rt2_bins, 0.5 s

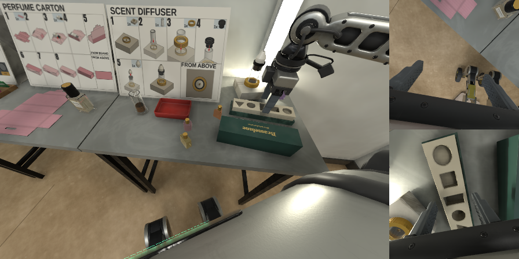R 353 -371 60, 1 0 -100, -82 57 -1, 64. L 432 367 255, 0 0 -100, 0 -100 0, 110. Base. Head -20 52. Camera 111 -26 346, 58 -21 -78, -34 -94 0

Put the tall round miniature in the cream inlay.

0 128 107 159 129 129 183 113 128 128 128 128 128 128 0 128 128 128 128 128
